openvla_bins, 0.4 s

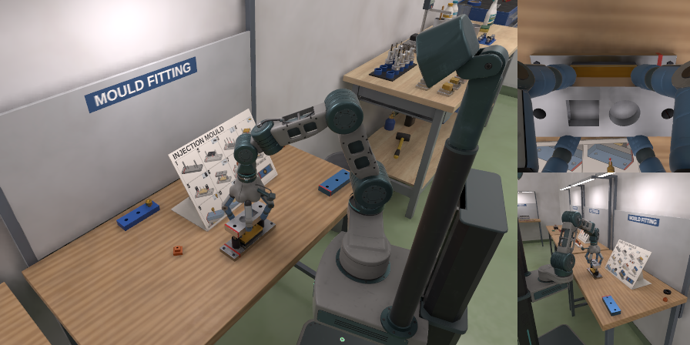R -35 144 1267, 0 81 59, -100 4 -5, 80, tips 0 -49 156, 49 0 157, 0 50 157, -50 0 157. Base. Camera 1819, -1 -81 -59

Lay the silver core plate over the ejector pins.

128 134 132 128 128 128 104 128 128 128 128 128 128 128 128 128 129 128 128 128 128 128
